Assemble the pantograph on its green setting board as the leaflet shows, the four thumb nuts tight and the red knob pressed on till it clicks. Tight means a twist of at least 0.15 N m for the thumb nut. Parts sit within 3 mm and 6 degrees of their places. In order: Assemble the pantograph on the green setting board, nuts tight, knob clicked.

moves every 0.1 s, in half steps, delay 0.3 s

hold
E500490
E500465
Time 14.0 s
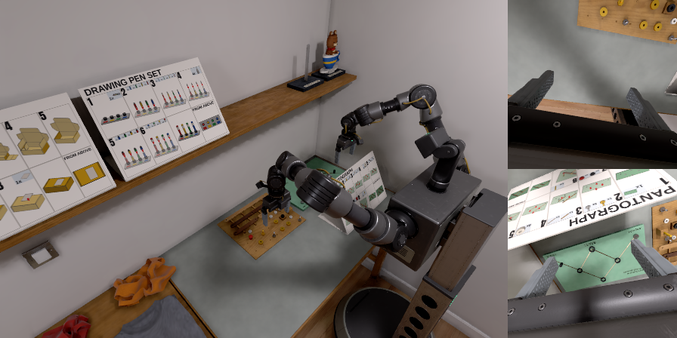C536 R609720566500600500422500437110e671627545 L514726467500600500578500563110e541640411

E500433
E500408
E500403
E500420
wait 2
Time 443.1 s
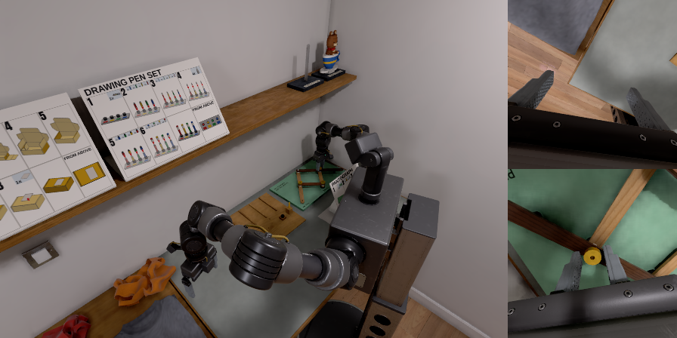C536 R595787633500600499432500426033e632700590 L450713387500600500549500587110e497628346

R500500500500394500500
R500500500500392500500
R500500500500394500500
R500498500500394500500
R500500500500394500500e500488500
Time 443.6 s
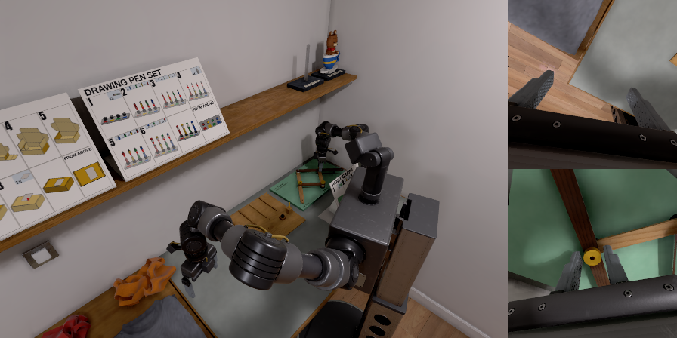C536 R595787633501600500509500400033e632699590 L450713387500600500549500587110e497628346

R500500500500394500500
R500500500500392500500
R500498500500394500500
R500500500502394501500
R500500500500394500500
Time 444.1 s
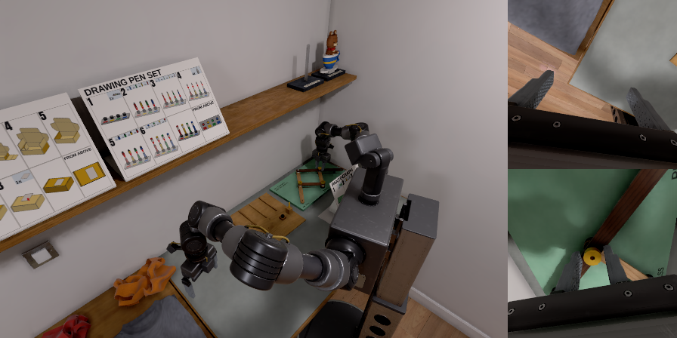C536 R595787633501600500584499445033e631697590 L450713387500600500549500587110e497629346

R503500499500394500500
R500498500500394500500
R500500500500398500500e498488499
R498500499500416500500
R498500499500438500500
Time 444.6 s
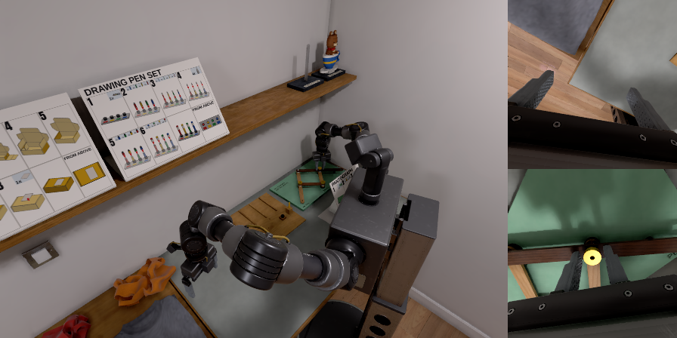C536 R595787633500600501595500531033e632696590 L450713387500600500549500587110e497629346

R500500500500466500500
hold
hold
R502500501500500500497
hold
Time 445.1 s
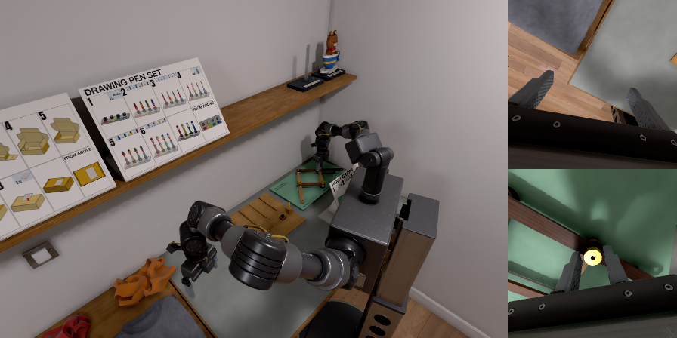C536 R595787633500600500571500570033e631695590 L450713387500600500549500587110e497628346

hold
R501500498500500500497
R500500500500500500497
R500500500500500500497
R498500499500500500497
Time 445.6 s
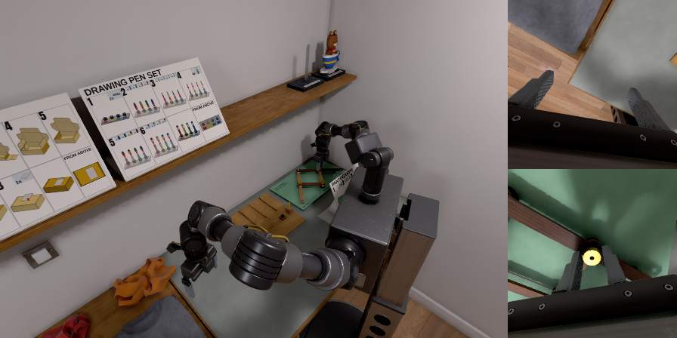C536 R595787633500600500571500570030e631695590 L450713387500600500549500587110e497628346

R499500497500500500497
R500500500500502500497
hold
R500500500500500500497
R500500500500500500497
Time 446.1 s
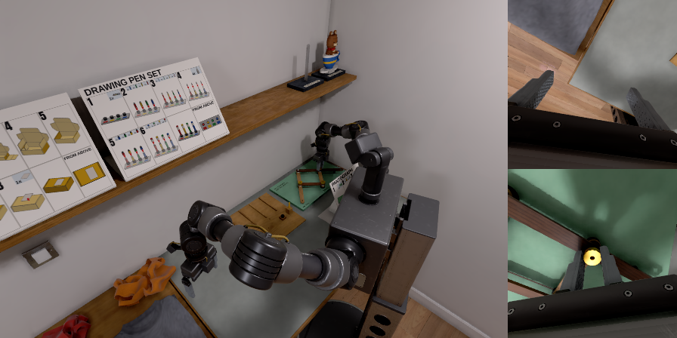C536 R595787633500600500571500570024e631695590 L450713387500600500549500587110e497628346

R500500500500500500497
R500500500500500500497
R500500500500500500497
R500500500500500500497
R500500500500510500497
R500500500500528500497
R500500500500554500500
R501500498500576500497
R501500498500590500497
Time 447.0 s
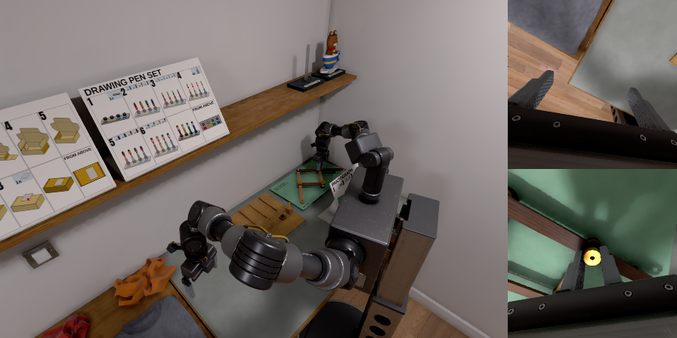C536 R595787633500600500574500567023e631695590 L450713387500600500549500587110e497628346

R501500498500594500497
R500500500500596500497
R500500500500596500497
R500500500500598500497
R500500500500596500497e500502500
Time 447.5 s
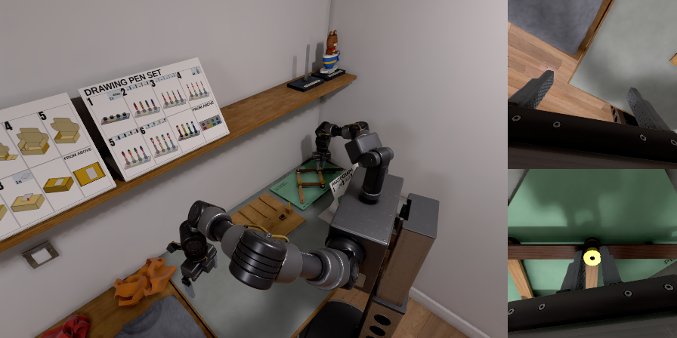C536 R595787633500600500600500506023e632697590 L450713387500600500549500587110e497628346

R500500500500596500497
R500500500500596500497
R500500500500596500497
R501500498500594500497
R501500498500594500497
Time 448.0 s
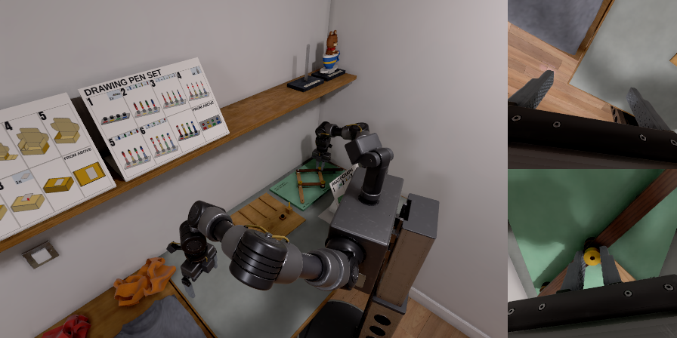C536 R595787633500600500573500432023e632698590 L450713387500600500549500587110e497629346

R500500500500596500500
R500500500500596500500e497500501
R500500500500596500497
R500500500500596500500
R500500500500596500497
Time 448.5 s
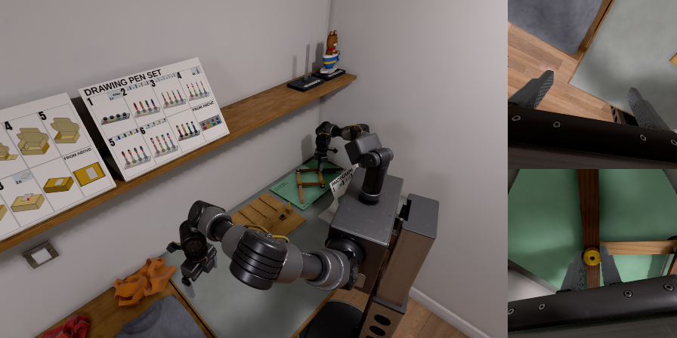C536 R595787633500600500502500400023e632699590 L450713387500600500549500587110e497629346

R500500500500584500497
R500500500500568500497
R500500500500544500497
R500500500500520500497
R500500500500506500497
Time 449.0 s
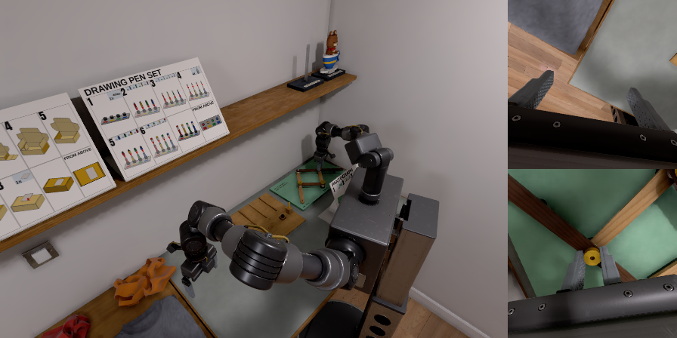C536 R595787633500600500432500426023e632701590 L450713387500600500549500587110e497629346

R500500500500500500497
R500500500500500500497
R500500500500500500510
hold
hold
hold
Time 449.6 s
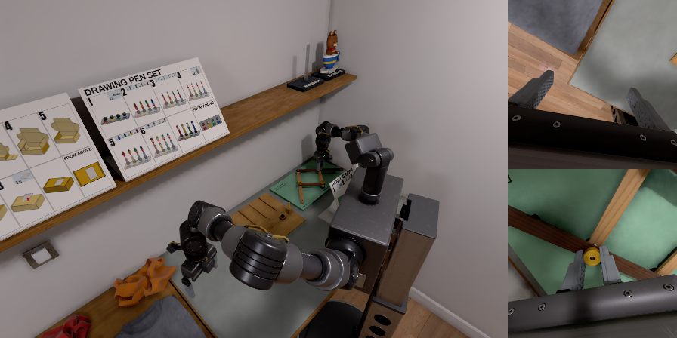C536 R595787633500600500423500437023e632701590 L450713387500600500549500587110e497629346

R501500498500494500500
R501500498500478500500
R501500498500454500500
R500498500500428500500
R500498500500406500500
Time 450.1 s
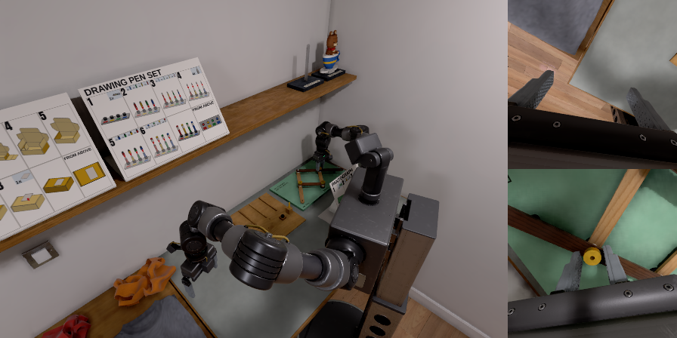C536 R595787633500600500424500435033e632701590 L450713387500600500549500587110e497629346

R499498502500396500500e497488501
R500500500500394500500
R500500500500394500500
R500500500500392500500
R500500500500394500500
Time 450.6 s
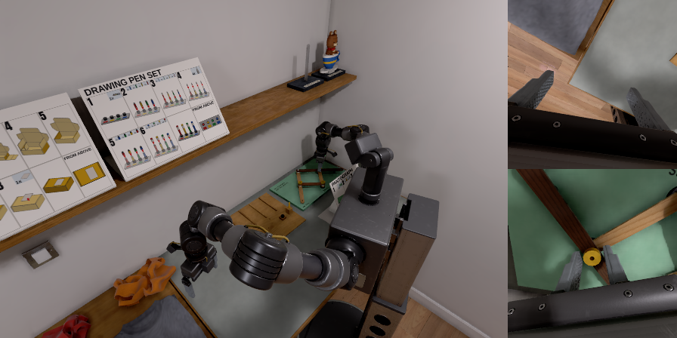C536 R595787633500600500483500402033e632699590 L450713387500600500549500587110e497629346

R500500500500394500500
R500500500500394500500
R500498500500394500500
R500498500500394500500e498488499
R500500500500394500500
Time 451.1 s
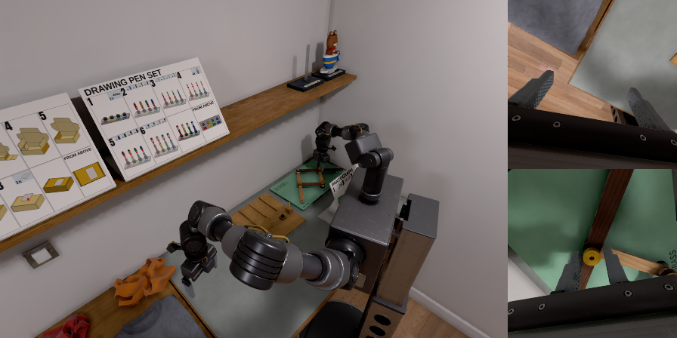C536 R595787633500600500566500425033e632698590 L450713387500600500549500587110e497629346

R500500500500394500500
R501502498500392500500
R500498500500394500500
R500498500500398500500
R500498500502414501500
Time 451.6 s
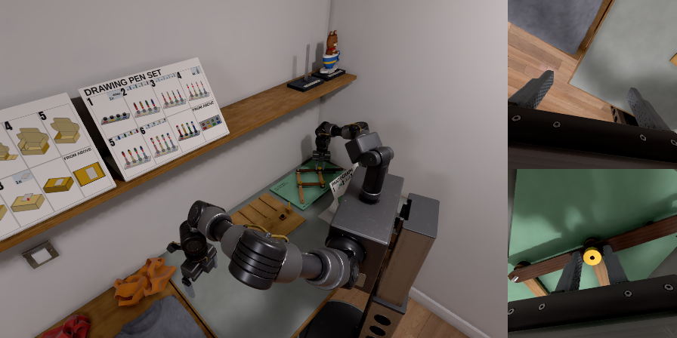C536 R595787633500600500600500505033e631696590 L450713387500600500549500587110e496628346

R500500500500438500500
R500500500500468500500
hold
hold
R500500500500500500497
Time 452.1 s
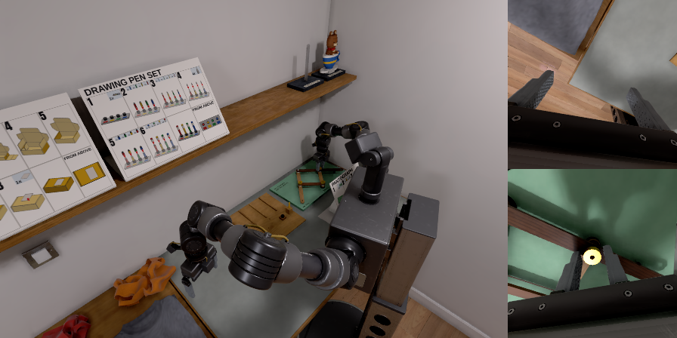C536 R595787633500600500573500569033e631695590 L450713387500600500549500587110e496628346

hold
hold
R501500498500500500497
hold
R502500501500500500497
